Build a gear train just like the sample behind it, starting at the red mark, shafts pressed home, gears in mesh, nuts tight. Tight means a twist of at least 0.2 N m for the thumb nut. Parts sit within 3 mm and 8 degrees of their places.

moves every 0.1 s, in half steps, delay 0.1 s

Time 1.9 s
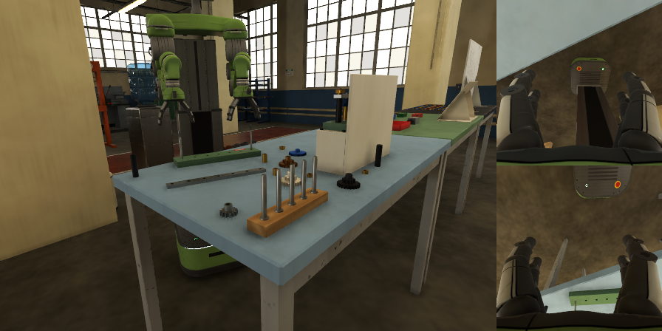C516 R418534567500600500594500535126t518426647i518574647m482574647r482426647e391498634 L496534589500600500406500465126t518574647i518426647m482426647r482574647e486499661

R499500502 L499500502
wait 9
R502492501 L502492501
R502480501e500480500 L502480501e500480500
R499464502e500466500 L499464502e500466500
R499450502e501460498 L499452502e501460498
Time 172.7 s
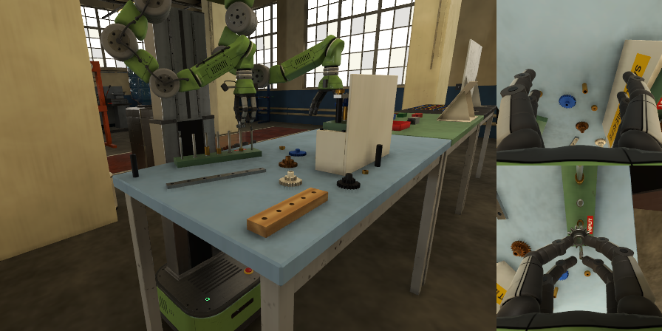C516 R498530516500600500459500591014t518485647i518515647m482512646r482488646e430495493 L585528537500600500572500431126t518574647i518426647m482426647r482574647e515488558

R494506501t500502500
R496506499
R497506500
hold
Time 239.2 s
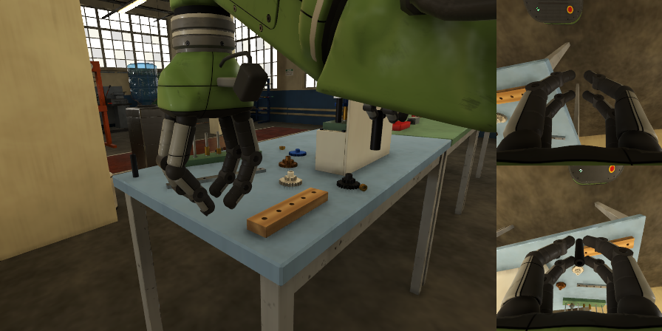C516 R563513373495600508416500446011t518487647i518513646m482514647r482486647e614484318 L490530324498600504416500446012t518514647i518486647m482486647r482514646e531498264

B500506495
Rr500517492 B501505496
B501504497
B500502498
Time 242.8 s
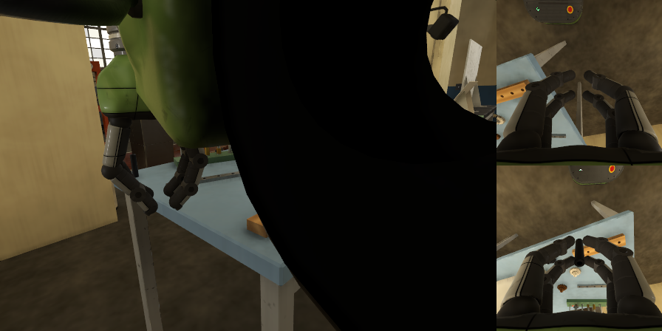C516 R554513364496600508410500457011t518487647i518513646m482514646r482487646e597484304 L475530325498600504410500457012t518514647i518486647m482486647r482514646e508498260

Rr500519492 B501510493
B501510493
B501509493
B501508494
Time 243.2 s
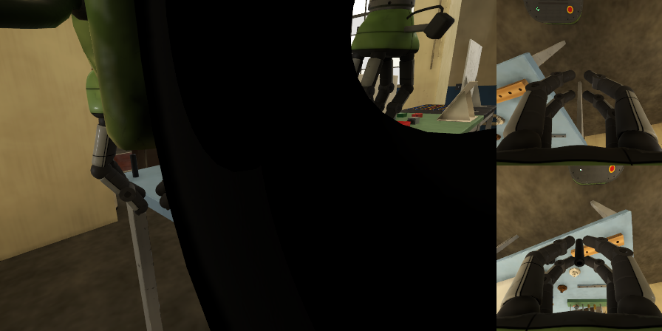C516 R552513363496600508409500459011t518487647i518513646m482514646r482486646e594484301 L472530326498600504409500459012t518514647i518486647m482486647r482514646e504498260

B501507495
B501506496
B500504497
B500502498
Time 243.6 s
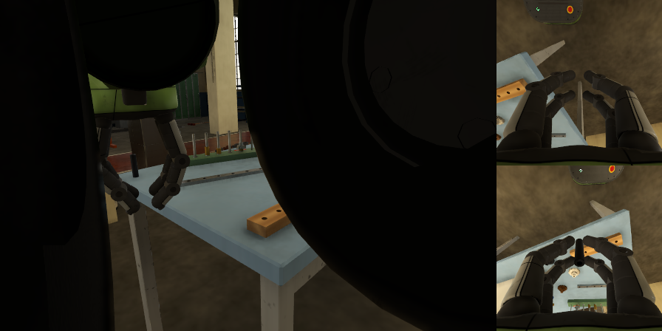C516 R551513362497600509408500460011t518487647i518513646m482514646r482486646e592484300 L470530326499600504408500460012t518514647i518486647m482486647r482514646e502498260

hold
B500501499
B500502498
B500504497
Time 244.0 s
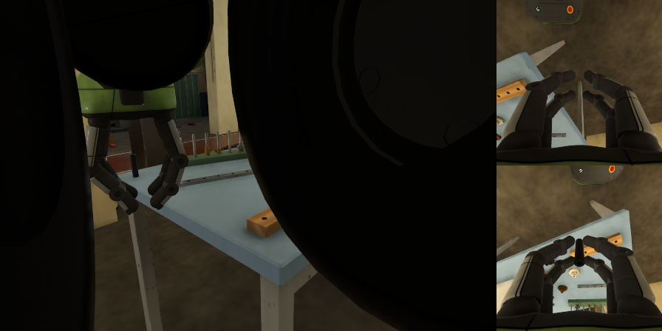C516 R551513362496600509408500461011t518487647i518513646m482514646r482486646e592484300 L470530326498600504408500461012t518514647i518486647m482486647r482514646e501498260

B501505496
B501506496
B501508495
B500509494
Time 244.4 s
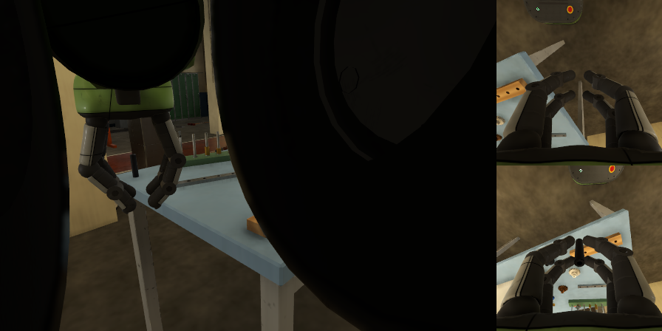C516 R550513362497600509408500462011t518487647i518513646m482514646r482486646e590484298 L469530326499600504408500462012t518514647i518486647m482486647r482514646e499498260

B501509493
B501510492
B501510492
B501510492
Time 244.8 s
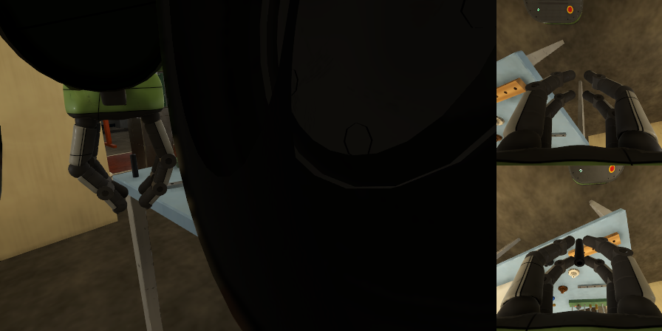C516 R548513360497600509407500464011t518487647i518513646m482514646r482486646e586484296 L466530327499600504407500464012t518514647i518486647m482486647r482514646e495498260

B501510492
B501510493
B501510493
B501509494
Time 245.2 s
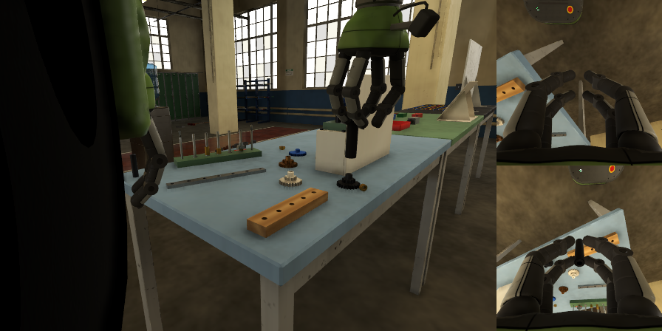C516 R546513359497600509406500466011t518487647i518513646m482514646r482486646e583484294 L463530328499600504406500466012t518514647i518486647m482486647r482514646e490498260

B501507494
Rm500481492r500519493 B500506495
B500505496
B500504498
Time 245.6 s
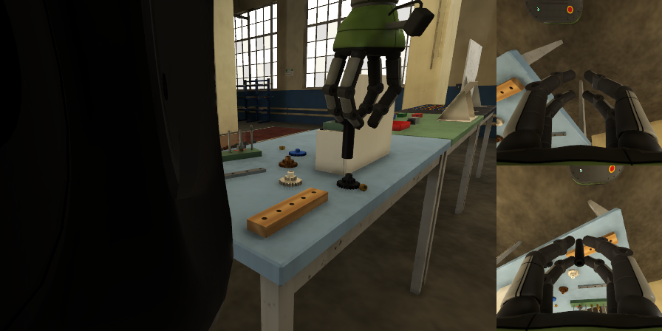C516 R544513358497600509405500468011t518487647i518513646m482514646r482486647e581484293 L462530328499600504405500467012t518514647i518486647m482486647r482514646e488498260

Rr500519492
B500501499
hold
B501503498
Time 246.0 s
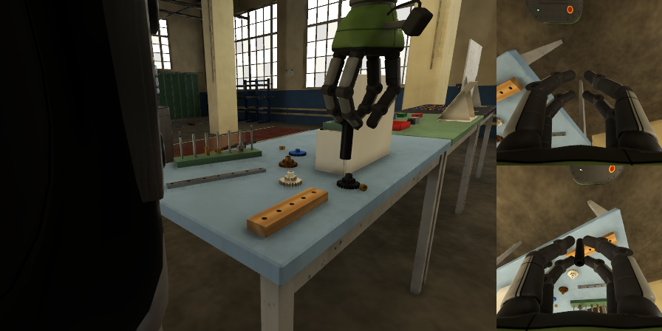C516 R544513358497600509405500468011t518487647i518513646m482514646r482486647e580484292 L461530328499600504405500468012t518514647i518486647m482486647r482514646e487498260

Rr500519491 B501504497
B500506496
B500507495
B501508494
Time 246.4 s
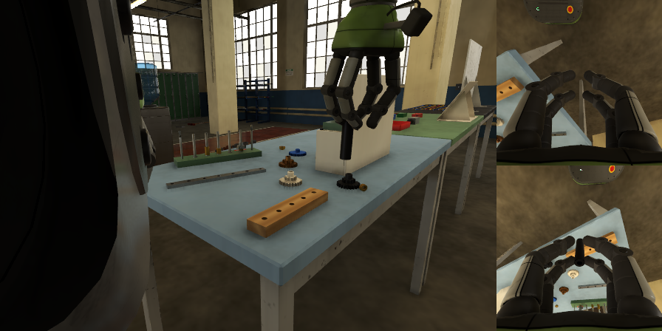C516 R543513358497600509405500469011t518487647i518513646m482514647r482487647e579484291 L460530328499600504405500469012t518514647i518486647m482486647r482514646e485498260

B501509493
B501510493
Rr500518491 B501510492
B501510492
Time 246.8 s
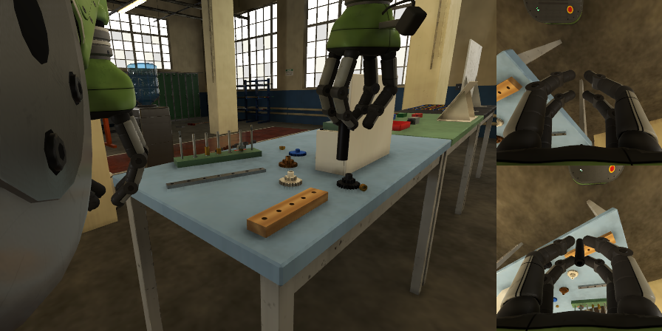C516 R541513356497600509404500471011t518487647i518513646m482514647r482487647e575484290 L457530329499600504404500471012t518514647i518486647m482486647r482514646e481498260

B501510492
B501510493
B501510493
B501509494
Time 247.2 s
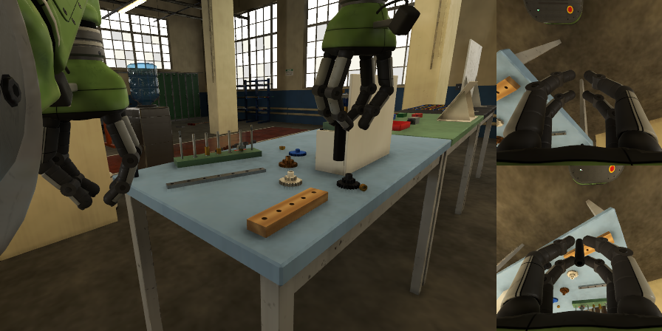C516 R539513355498600509404500473011t518487647i518513646m482514647r482487646e572484288 L455530330499600504404500473012t518514647i518486647m482486647r482514646e477498260

B501508494
B501506495
B500505496
B500504497
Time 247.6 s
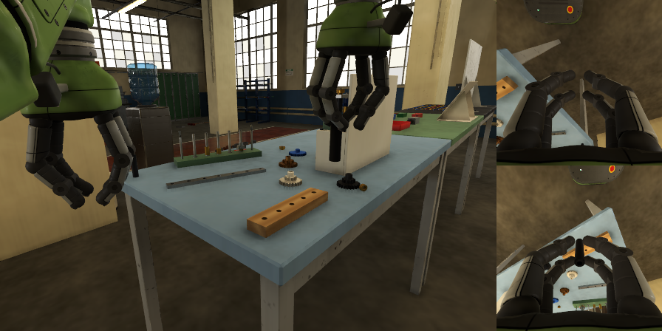C516 R538513355498600509403500475011t518487647i518513646m482514647r482487646e569484287 L453530331499600504403500475012t518514647i518486647m482486647r482514646e474498261

hold
hold
Rm500480492 B500501499
B500503498
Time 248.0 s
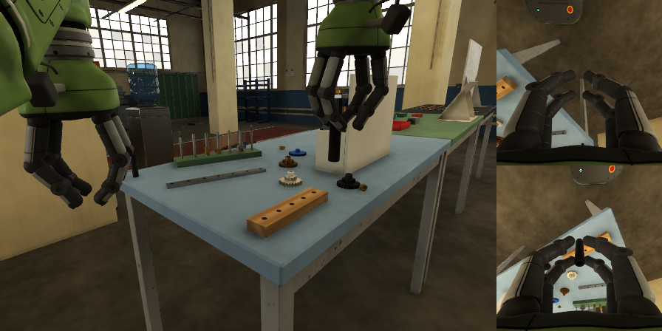C516 R538513354498600509403500475011t518487647i518513646m482514647r482487646e569484286 L453530331499600504403500475012t518514647i518486647m482486647r482514646e473498261

B500504497
B501505496
B501507495
B501508494
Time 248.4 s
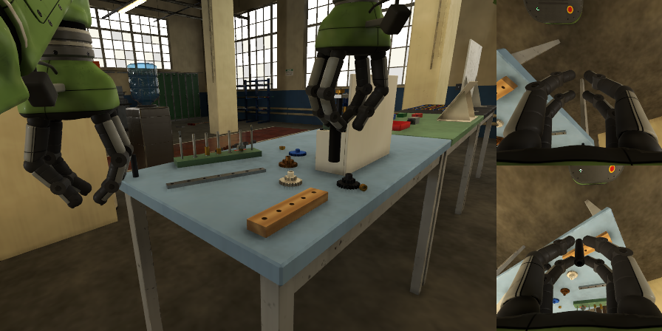C516 R537513354498600509403500476011t518487647i518513646m482514647r482486647e567484286 L452530331499600504403500476012t518514647i518486647m482486647r482514646e471498261

B501509493
B501510493
Rm500481491 B501510493
B501510492
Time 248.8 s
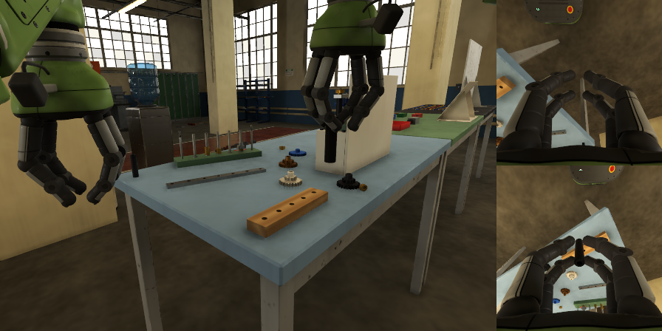C516 R535513353498600509402500478011t518487647i518513646m482514647r482486647e564484284 L449530332499600504402500478012t518514647i518486647m482486647r482514646e467498261

B501510492
B501510493
Rm500481491 B501510493
B501509493
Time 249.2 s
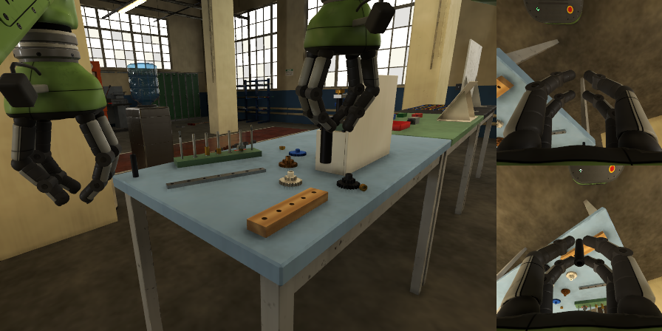C516 R533513352498600509402500480011t518487647i518513646m482513647r482486647e560484282 L446530333499600505402500480012t518514647i518486647m482486647r482514646e463498262

B501508494
B500507495
B500505496
B500504497
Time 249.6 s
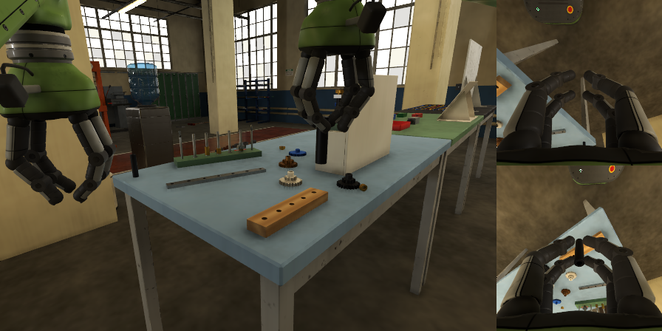C516 R531513352499600509402500482011t518487647i518513646m482513647r482486647e557484281 L445530334500600504402500482012t518514647i518486647m482486647r482514646e460498262

hold
hold
hold
hold
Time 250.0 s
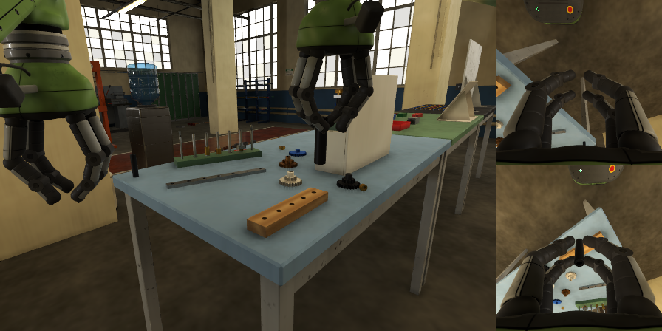C516 R531513351499600509402500482011t518487647i518513646m482513647r482486647e557484281 L444530334500600505402500482012t518514647i518486647m482486647r482514646e460498262

B500501499
hold
Rm500482491 B501502499
B501502499
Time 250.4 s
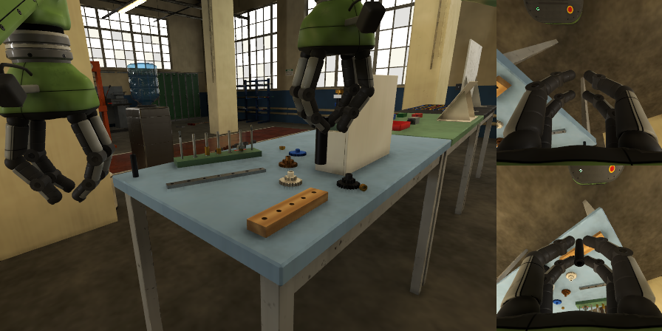C516 R531513351498600509402500482011t518487647i518513646m482513646r482486647e557484281 L444530334499600505402500482012t518514647i518486647m482486647r482514646e459498263

B500502498
B500502498
B500503498
Rm500482492r500519491 B500503498
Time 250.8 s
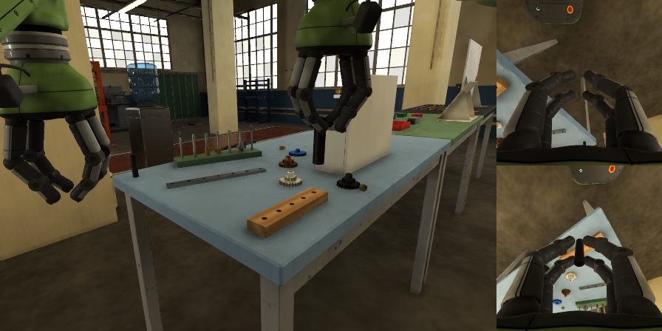C516 R530513351499600509401500483011t518487647i518513646m482513646r482486647e556484281 L444530334500600505401500483012t518514647i518486647m482486647r482514646e458498263

B500503498
B501503497
B501504497
B500504497
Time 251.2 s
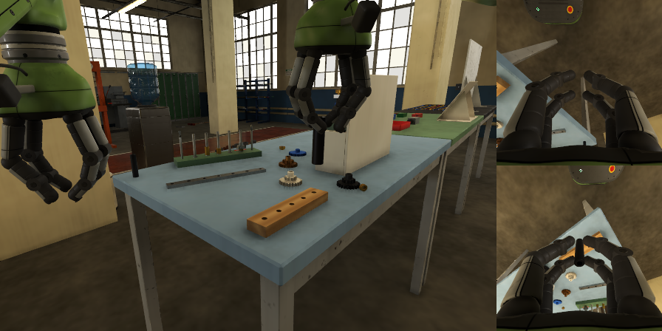C516 R530513351499600509401500484011t518487647i518513646m482513646r482486646e555484280 L443530335500600505401500484012t518514647i518486647m482486647r482514646e457498263

B500504497
B500505497
B501505496
B501505496
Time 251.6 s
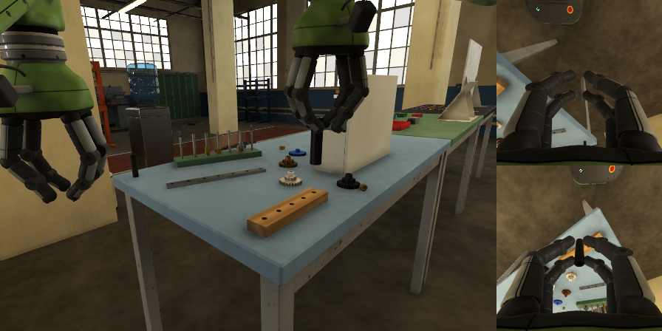C516 R529513350499600509401500485011t518487647i518513646m482513646r482486646e553484280 L442530335500600505401500485012t518514647i518486647m482486647r482514646e455498263

B500505496
B500506496
Rm500482493 B501506495
B501506495
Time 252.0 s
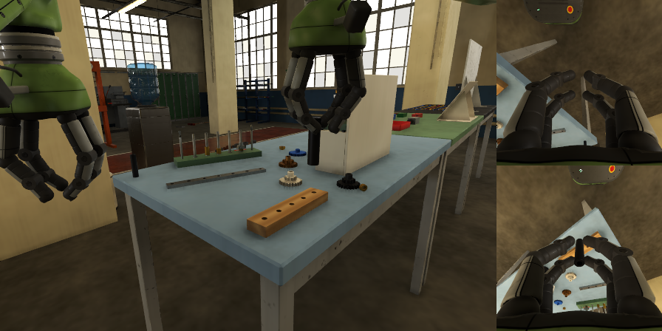C516 R527513350499600509401500486011t518487647i518513646m482514646r482486646e551484279 L440530336500600505401500486012t518514647i518486647m482486647r482514646e453498264

B500507495
B500507495
B501507495
Rm500481492 B501507495
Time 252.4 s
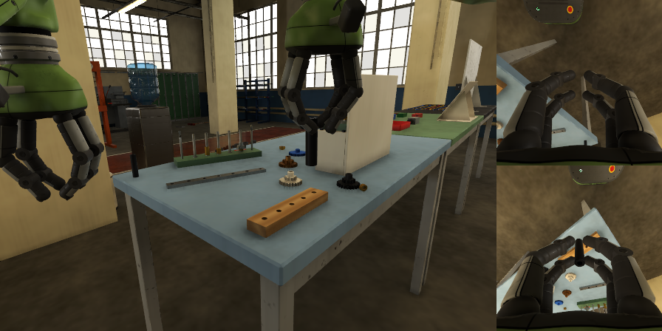C516 R526513349499600509401500487011t518487647i518513646m482514647r482487646e548484278 L439530336500600505401500487012t518514647i518486647m482486647r482514646e450498264

B501508494
Rr500518492 B501508494
B501508494
B501509494
